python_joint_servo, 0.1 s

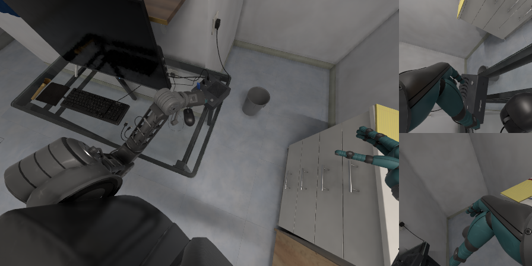R joints 27 47 -13 109 -109 52 -125, 604 -217 306, 18 83 -52, 98 -18 5, 96, tips 15 -12 123, 21 106 124, 4 106 125, -13 107 122. L joints -9 16 6 134 16 -73 -41, 475 314 125, 39 41 -83, -79 61 -7, 61, tips 15 5 124, 15 -99 125, 6 -43 74, -10 -40 66. Torso joints 306. Camera 201 38 689, 27 25 -93, 68 -73 0
right.servo_j([0.471, 0.828, -0.225, 1.903, -1.909, 0.915, -2.181])
right.gripper.move(0.096)
right.move_thumb(0.015, -0.012, 0.123)
right.move_index(0.021, 0.106, 0.124)
right.move_middle(0.004, 0.106, 0.125)
right.move_ring(-0.013, 0.107, 0.122)
left.servo_j([-0.165, 0.286, 0.110, 2.341, 0.286, -1.268, -0.707])
left.gripper.move(0.061)
left.move_thumb(0.015, 0.005, 0.124)
left.move_index(0.015, -0.099, 0.125)
left.move_middle(0.006, -0.043, 0.074)
left.move_ring(-0.010, -0.040, 0.066)
torso.move(0.306)

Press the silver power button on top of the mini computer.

right.servo_j([0.470, 0.829, -0.224, 1.903, -1.907, 0.916, -2.182])
left.servo_j([-0.112, 0.270, 0.125, 2.253, 0.398, -1.154, -0.729])
left.move_thumb(0.015, 0.006, 0.124)
left.move_index(0.015, -0.099, 0.126)
left.move_middle(0.006, -0.044, 0.074)
